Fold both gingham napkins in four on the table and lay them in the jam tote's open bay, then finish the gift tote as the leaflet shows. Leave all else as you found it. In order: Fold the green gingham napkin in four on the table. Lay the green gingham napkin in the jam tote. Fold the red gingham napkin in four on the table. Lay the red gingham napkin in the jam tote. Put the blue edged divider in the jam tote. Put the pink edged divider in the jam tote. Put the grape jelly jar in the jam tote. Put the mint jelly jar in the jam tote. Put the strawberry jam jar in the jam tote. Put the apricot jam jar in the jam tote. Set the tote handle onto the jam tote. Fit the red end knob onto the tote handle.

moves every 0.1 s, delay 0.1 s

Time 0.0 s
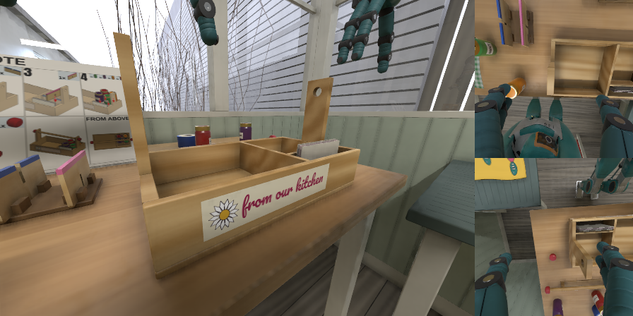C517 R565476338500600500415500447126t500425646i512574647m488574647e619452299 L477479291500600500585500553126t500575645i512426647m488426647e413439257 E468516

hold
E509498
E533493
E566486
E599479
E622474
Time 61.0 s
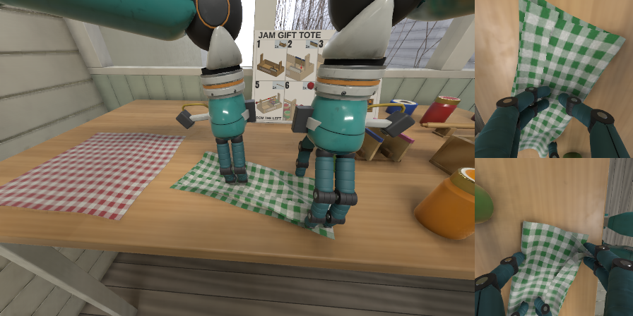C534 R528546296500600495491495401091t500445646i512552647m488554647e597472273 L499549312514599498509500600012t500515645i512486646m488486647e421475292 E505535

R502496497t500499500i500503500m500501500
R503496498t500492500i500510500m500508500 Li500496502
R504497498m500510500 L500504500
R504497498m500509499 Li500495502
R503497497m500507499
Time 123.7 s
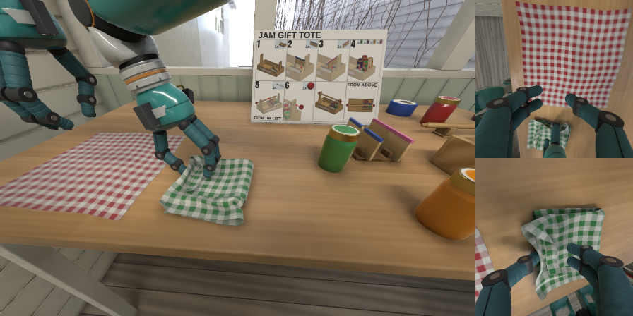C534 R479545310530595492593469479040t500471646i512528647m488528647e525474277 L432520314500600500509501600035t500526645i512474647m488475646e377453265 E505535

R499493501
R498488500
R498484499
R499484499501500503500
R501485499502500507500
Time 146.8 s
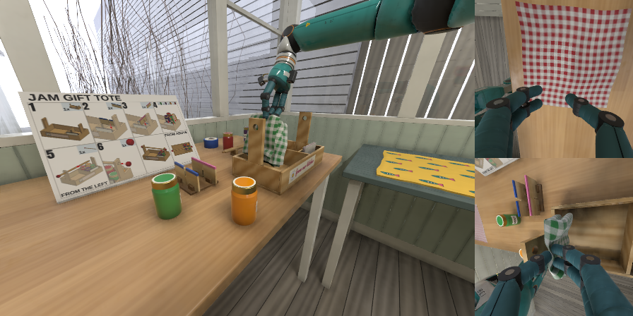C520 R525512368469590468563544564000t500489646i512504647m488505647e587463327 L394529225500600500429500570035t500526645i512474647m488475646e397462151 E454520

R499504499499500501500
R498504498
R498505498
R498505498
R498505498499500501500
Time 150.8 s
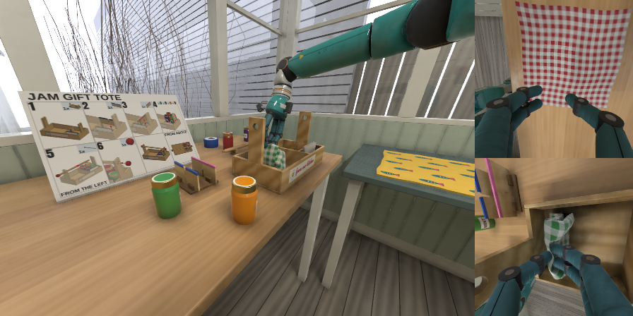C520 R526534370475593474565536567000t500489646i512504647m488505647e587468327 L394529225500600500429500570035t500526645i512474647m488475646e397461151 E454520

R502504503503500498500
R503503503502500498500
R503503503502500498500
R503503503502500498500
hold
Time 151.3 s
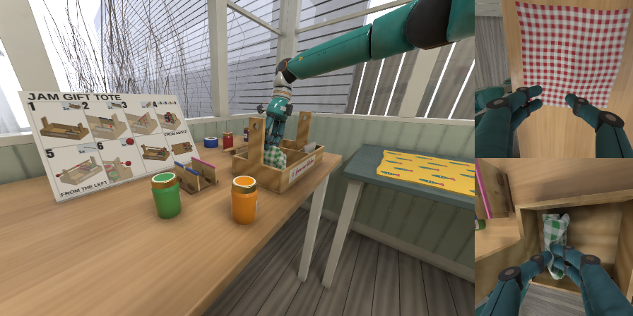C520 R528536372478595478566531568000t500489646i512504647m488505647e587468327 L394529225500600500429500570035t500526645i512474647m488475646e397461151 E454520

hold
hold
R501501501501500499500
R502503502502500498500
R503505503502500497500
R504506504503500497500
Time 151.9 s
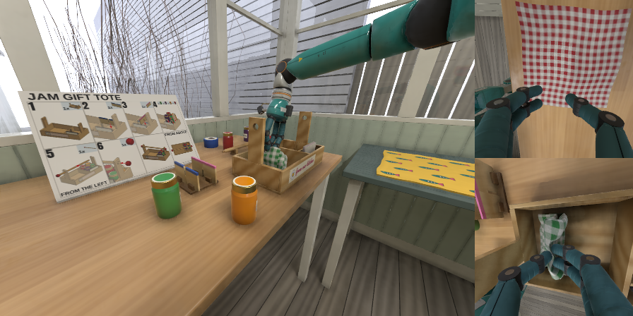C520 R529537373481596481567527569000t500489646i512504647m488505647e587468327 L394529225500600500429500570035t500526645i512474647m488475646e397461151 E454520

R506508506504500496500
R508508507505500495500
R507509506505500495500
R506509506505500496500
R506510506504500496500
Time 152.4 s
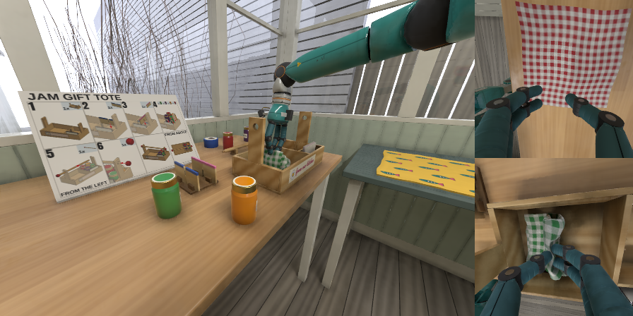C520 R532541376488599488569517571000t500489646i512504647m488505647e587469328 L394529225500600500429501570035t500526645i512474647m488475646e397461151 E454520

R506510506504500495500
R506510507505500496500
R506509506504500496500
R506508505504500496500
R505507505503500497500
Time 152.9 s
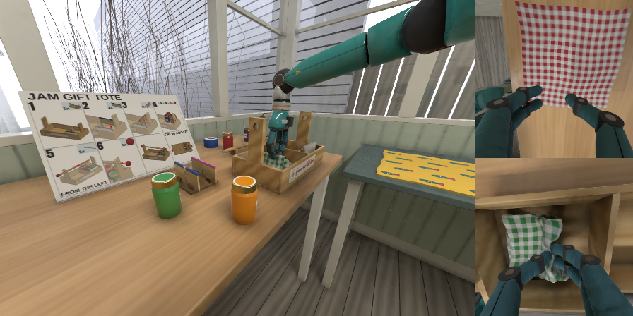C520 R536546380496600496570506571000t500489646i512504647m488505647e586470328 L394529225500600500429500570035t500526645i512474647m488475646e397461151 E454520

R504506504502500498500
R502504503502500498500
R501502501
hold
hold
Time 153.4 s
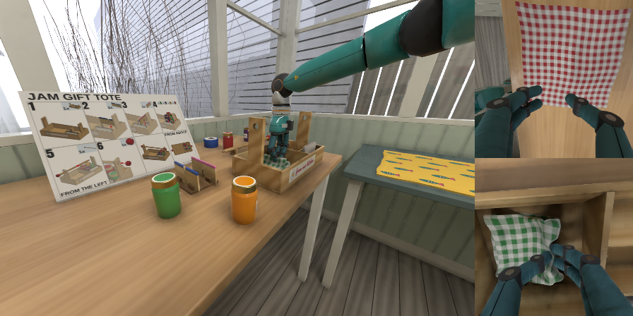C520 R537549381500600500570500572000t500489646i512504647m488505647e586471328 L394529225500600500429501570035t500526645i512474647m488475646e397461151 E454520

hold
Rt500510496i500492496m500493497
Rt500502498i500502498m500502499
Rt500492499i500513499m500512500
Rt500489500i500516500m500515500
Rt500489500i500515500m500514500
Rt500494500i500508500m500507500
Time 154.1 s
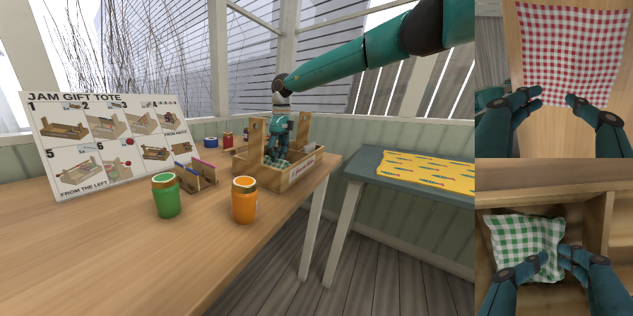C520 R538549381500600500570500572018t500481645i512516647m488516647e586471328 L394529225500600500429501570035t500526645i512474647m488475646e397461151 E454520

Rt500498500i500503500
hold
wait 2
R500496500
R500492501t500499500i500501500m500502500
R500486501
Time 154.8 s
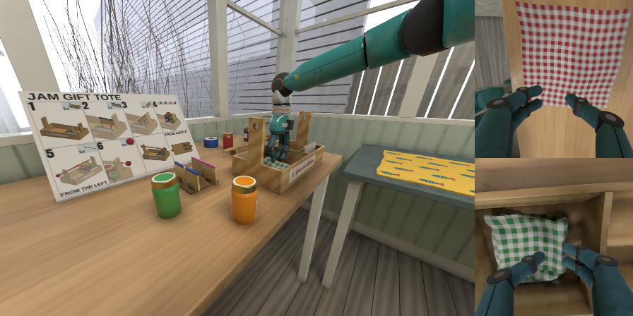C520 R538548382500600500570500572026t500477645i512521647m488521646e586470328 L394529225500600500429501570035t500526645i512474647m488475646e397461151 E454520

R500482500t500497500i500503500m500503500
R500480499
R501479500t500496500i500504500m500504500
R500479499
R498480498t500496500i500504500m500504500
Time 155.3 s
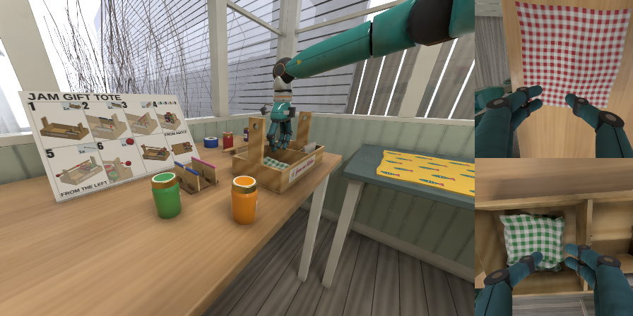C520 R538538382500600500570500572034t500473645i512525647m488525647e587467327 L394529225500600500429500570035t500526645i512474647m488475646e397461151 E454520

R497480496t500496500i500504500m500504500
R498480495t500496500i500504500m500504500
R497480494t500496500i500504500m500504500
R496481493t500496500i500504500m500504500
R497486494
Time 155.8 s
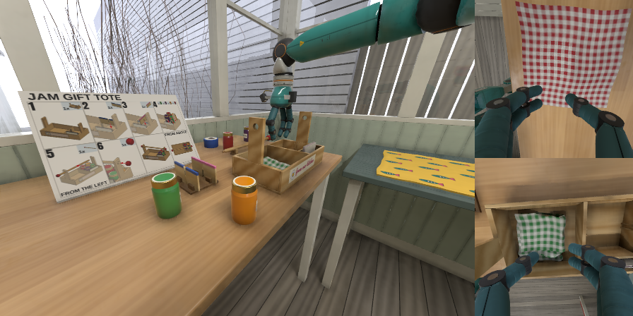C520 R536527379500600500570500572046t500468645i512531647m488531647e589463326 L394529225500600500429501570035t500526645i512474647m488475646e397461151 E454520

R498491496t500499500
R498495498
hold
hold
hold
E508503
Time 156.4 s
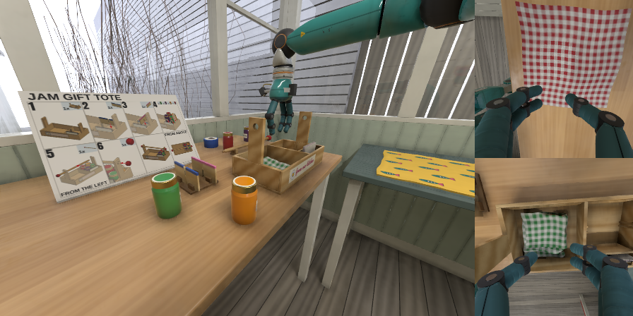C520 R535523377500600500570500572050t500466645i512533647m488533647e589461326 L394529225500600500429501570035t500526645i512474647m488475646e397461151 E454520

E530509
E563519
E596528
E620535
E630538
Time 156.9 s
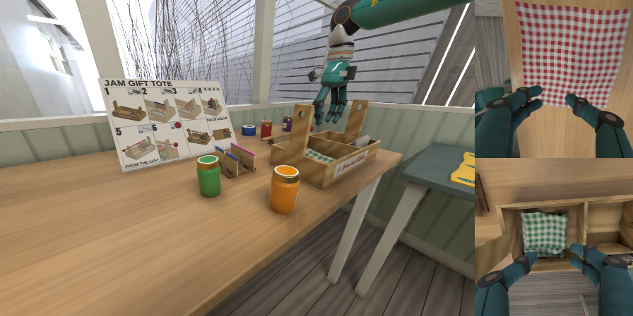C524 R567522370500600500584500554050t500466645i512533647m488533647e607460307 L395527254500600500446501584035t500526645i512474647m488475646e381460181 E470525

E625537
E604531
E570521
hold
hold
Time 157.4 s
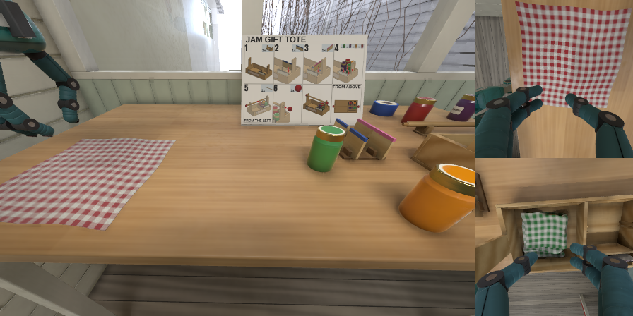C533 R635515308500600500600500496050t500466645i512533647m488533647e633452233 L427520310500600499504501600035t500526645i512474647m488475646e375453258 E503534

hold
hold
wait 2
R500499500i500499500m500499500 Lt500501500i500499500m500499500
R500493499500502500500e499494499 L502503501t500503500i500497500m500497500
R501484499500506500500 L504506502t500504500i500496500m500496500
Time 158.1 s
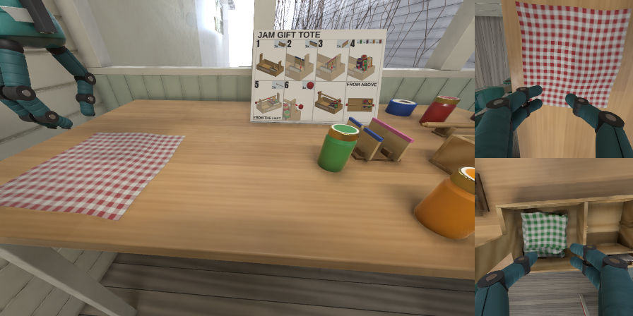C534 R639514301500600500600500491049t500466645i512533647m488533647e633452226 L432520314500600500509500600036t500527645i512474647m488474646e376452265 E505535

R500475500500509500500t500504500i500497500m500497500 L506509503t500508500i500492500m500492500
R497470500500511500500t500503500 L508513504500499500500t500504500i500496500m500496500
R496465500500513500500 L509513506t500510500i500490500m500490500
R495465500500514500500t500506499i500495499m500495499 L509514506t500504500i500496500m500496500
R495471501500515500500t500501500i500499500m500499500 L509514505t500510500i500490500m500489500
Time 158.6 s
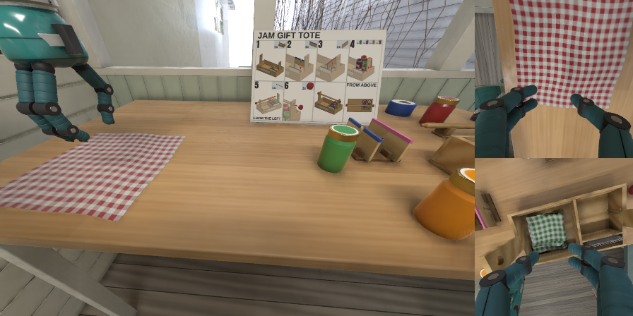C534 R638499300500600500596500471044t500469645i512530647m488530647e632448226 L436526316500600500508500600055t500537646i512465647m488465646e379456268 E505535

R494478502500516500500t500505499i500496499m500496499 L508513505t500503500i500497500m500496500
R491485503500516500500t500501500i500499500m500499500 L508511506t500510500i500490500m500489500
R486488504500515500500t500504500i500496500m500496500 L508510506t500504500i500496500m500496500
R481490505500515500500t500500501i500500501m500500501 L508509505t500511500i500489500m500490500
R478492506500515500500t500504500i500497500m500497500 L508508505t500504500i500496500m500496500
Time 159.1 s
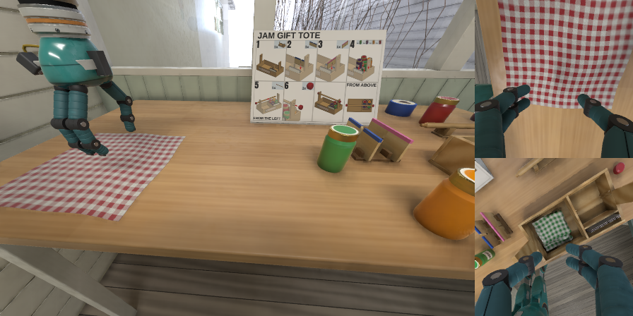C534 R632489302500600500583500445034t500474645i512525646m488526646e631445228 L440533319500600500508500600074t500546646i512455647m488455647e383460273 E505535

R474493506500515500500t500501500i500499500m500499500 L507508505t500510500i500489500m500489500
R470493507500516500500t500499500i500499500m500499500 L506507505t500503500i500496500m500496500
R468494507500516500500t500499500m500499500 L506507504t500510500i500490500m500490500
R468495508500515501500m500501500 L505507504t500504500i500498500m500498500
R470497508500515501500t500503500i500498500m500498500e493496513 L504507503t500510500i500491500m500491500
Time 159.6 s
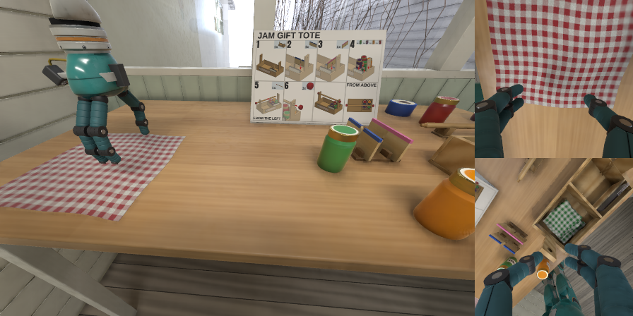C534 R617485306501600501563500423033t500474645i512525646m488524646e629444233 L444537322500600499508501600098t500558646i512443647m488443647e387463276 E505535

R470499508499516500500t500502500 L503506503t500511500i500487499m500487499
R471499508500516500500t500502500i500498500 L502506502m500488500
R472503508500515500500i500498500m500498500 L502509500t500507499
R472501508500515501500t500503500i500498500m500498500 L502507501m500498500
R472501508500516501500t500501500 L501506501t500502500
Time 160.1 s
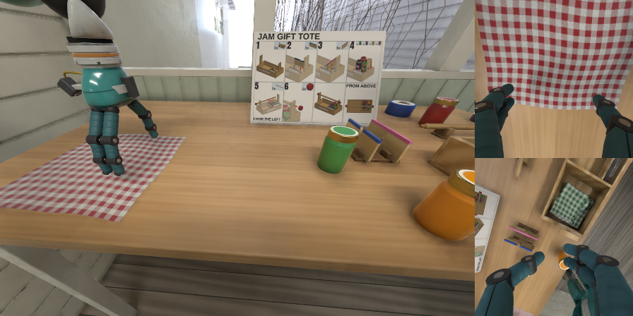C534 R601485310500600500538500408028t500477645i512522646m488522646e625444240 L446541323500600500508500600124t500571646i512430646m488429647e389465277 E505535

R472504508500516500500t500503500i500498500m500498500 L501506501i500499500
R473505509500515500500t500501500 L502506501
R472506510500515500500t500502500i500498500m500498500 L502507501
R472507511500515500500t500499500i500501500m500501500 L501507500
R474507510500514500500t500503499i500498499m500498499 L500506500
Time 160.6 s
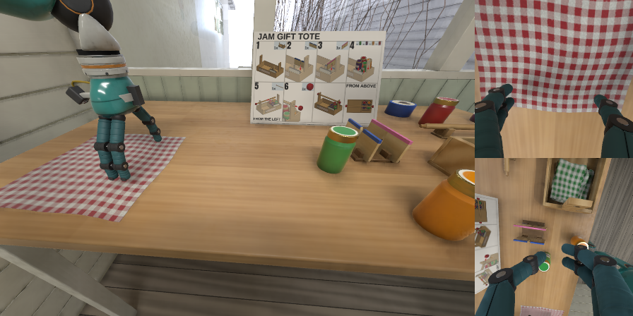C534 R586488315500600500510500400022t500480645i512520646m488520646e620445249 L446545323500600500508500600126t500572646i512429646m488430647e390467278 E505535

R478507507500512500500t500500501i500499500m500499500 L500505500
R483506505500510500500t500500501 L500503500
R488505504500507501500i500500501m500500501 L500502500
R493502502
R498501501501501500500 L500501500
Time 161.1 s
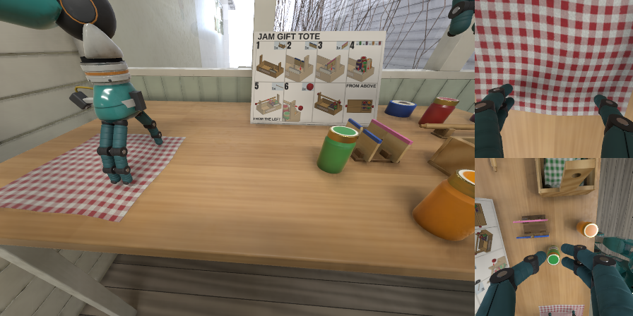C534 R576491318500600500491500400022t500480646i512519647m488519647e615446256 L446547323500600500508500600126t500572646i512429646m488430647e390469278 E505535

hold
R500500500500500500500
hold
R500500500
L500501500
L500502500
L500503500
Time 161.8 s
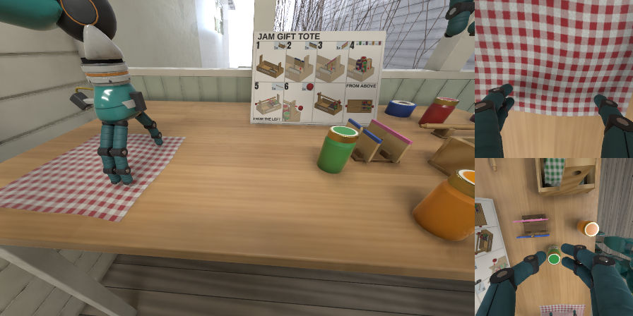C534 R576491318500600500491500400022t500480646i512519647m488519647e615446256 L446547323500600500508500600126t500572646i512429646m488430647e390469278 E505535

hold
L500502500
hold
L500502500
L501502500
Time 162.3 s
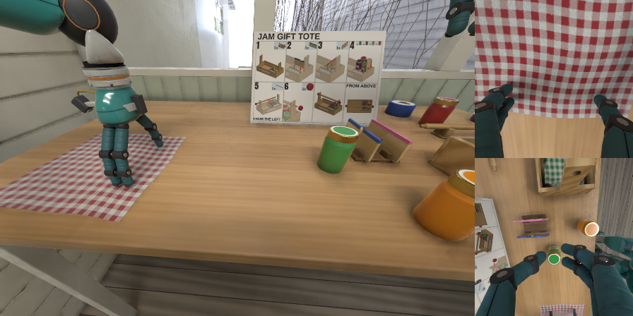C534 R576491318500600500491500400022t500480646i512519647m488519647e615446256 L446548323500600500508500600126t500572646i512429646m488430647e390470278 E505535

L500502500
L500502500
hold
L500501500
hold
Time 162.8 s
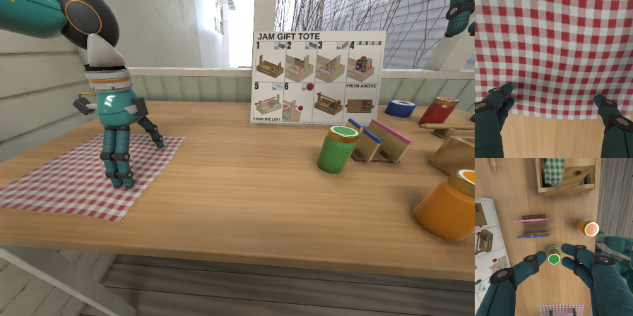C534 R576491318500600500491500400022t500480646i512519647m488519647e615446256 L446549323500600500508500600126t500572646i512429646m488430647e391470278 E505535

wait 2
L500501500
L500502500
L500503500
L500503500
L500503500
hold
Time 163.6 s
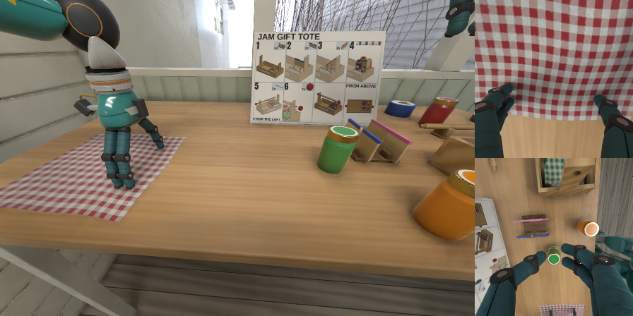C534 R576491318500600500491500400022t500480646i512519647m488519647e615446256 L446550324500600500508500600126t500572646i512429646m488429646e391470278 E505535

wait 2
L502503500t500499499
L505503499m500501500
L510502499t500499500i500501501
L514502499i500502501
L517502499
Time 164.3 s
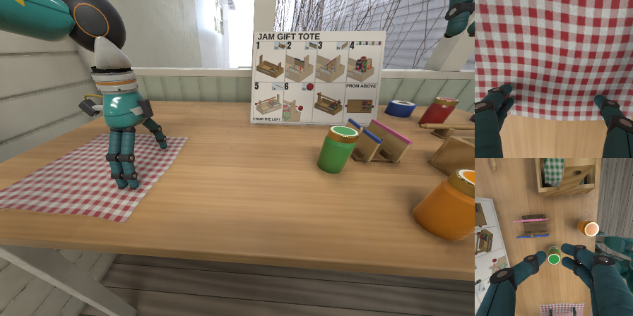C534 R576491318500600500491500400022t500480646i512519647m488519647e615446256 L449550323500600500508500600126t500572645i512428646m488429646e392471279 E505535

L520502498m500501501
L522502498
L522502498t500499501
L522503498i500502501m500502501
L522503498
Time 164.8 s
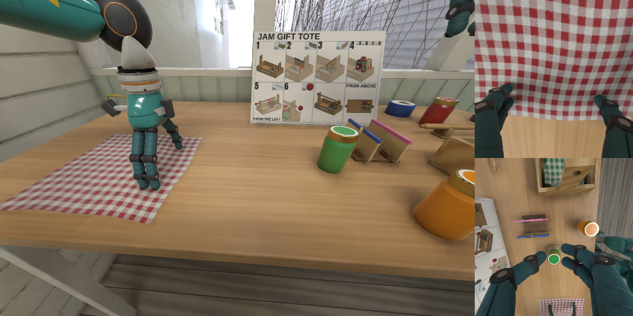C534 R576491318500600500491500400022t500480646i512519647m488519647e615446256 L460550323500600500508500600126t500572645i512429647m488429647e399472283 E505535

L523502497
L523503498
L522503498t500498501i500502500
L522502498
L522503498
